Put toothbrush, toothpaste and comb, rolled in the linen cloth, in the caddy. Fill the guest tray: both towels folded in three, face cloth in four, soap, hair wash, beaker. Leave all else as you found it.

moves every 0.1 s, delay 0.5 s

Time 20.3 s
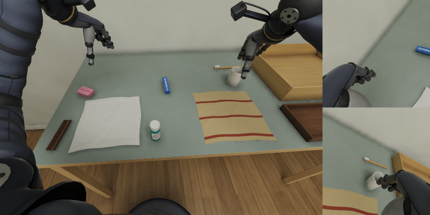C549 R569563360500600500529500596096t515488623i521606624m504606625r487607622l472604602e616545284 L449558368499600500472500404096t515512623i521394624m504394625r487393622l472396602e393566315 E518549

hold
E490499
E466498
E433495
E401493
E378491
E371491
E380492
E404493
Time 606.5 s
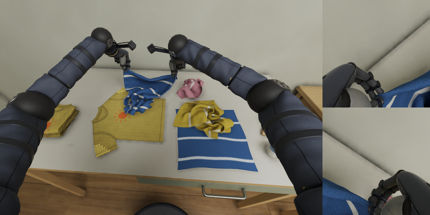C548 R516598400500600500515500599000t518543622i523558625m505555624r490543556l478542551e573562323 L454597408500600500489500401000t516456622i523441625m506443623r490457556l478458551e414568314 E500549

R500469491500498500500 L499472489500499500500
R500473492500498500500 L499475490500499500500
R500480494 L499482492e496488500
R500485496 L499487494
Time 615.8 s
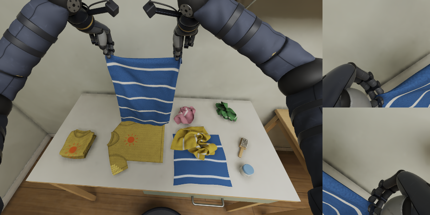C548 R516564377500600500503500600000t518543622i523558625m505555624r490543556l478542551e583547321 L450564379500600500497500400000t516456622i523441625m506443623r490457556l478458551e398557307 E500549

hold
hold
hold
hold
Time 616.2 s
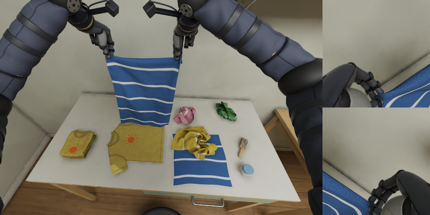C548 R516564377500600500503500600000t518543622i523558625m505555624r490543556l478542551e583547321 L450564379500600500497500400000t516456622i523441625m506443623r490457556l478458551e398557307 E500549

hold
hold
hold
R503498498501500500500 L503498498501500500500
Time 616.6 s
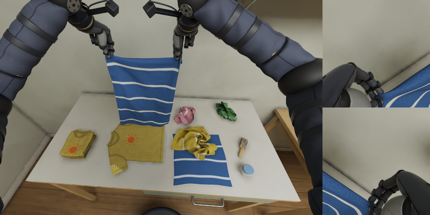C548 R516564377500600500503500600000t518543622i523558625m505555624r490543556l478542551e583547321 L450564379500600500497500400000t516456622i523441625m506443623r490457556l478458551e398557307 E500549

R506496496502500500500 L506496496502500500500
R510494493502499500500 L510493492503499500500
R513491490503499500500 L513491489503499500500
R516489488504499500500 L517489486504499500500
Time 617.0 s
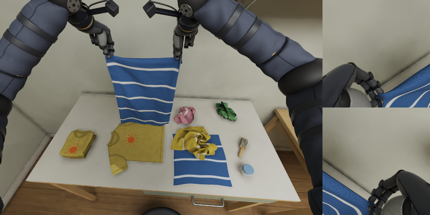C548 R516564377500600500503500600000t518543622i523558625m505555624r490543556l478542551e583547321 L450564379500600500497500400000t516456622i523441625m506443623r490457556l478458551e398557307 E500549

R519488487504499499500 L519489485504499500500
R520488486504499499500 L520488485504499500500
R520487486505499500500 L519488485504499500500
R520488486505499500500 L519488485505499500500
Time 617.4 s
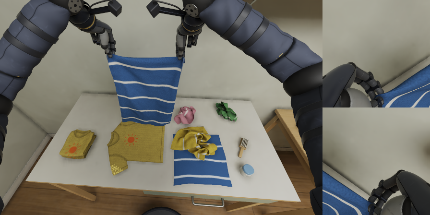C548 R519562374500600503503497600000t518543622i523558625m505555624r490543556l478542551e587547320 L454562377500600504498504400000t516456622i523441625m506443623r490457556l478458551e399556308 E500549

R519488486504499500500 L520489484505499500500
R519487486504499500500 L519488483504499500500e508490505
R519488487504499500500 L518488483504499500500e505486504
R517490488504499500500 L516489485504499500500
